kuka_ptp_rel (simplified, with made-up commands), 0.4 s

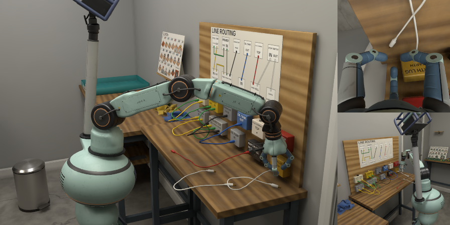R joints 43 57 45 13 65 -96, 535 -460 72, 18 0 -98, 64 76 12, 32, tips 0 -24 133, 21 12 132, -21 12 132. Torso joints 280. Base. Camera -290 -1508 714, 33 90 -29, 94 -35 -2

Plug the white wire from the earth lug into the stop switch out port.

PTP_REL {A1 -1.19, A2 4.13, A3 -1.03, A4 -2.08, A5 -1.31, A6 2.33}
GRIP(32.9)
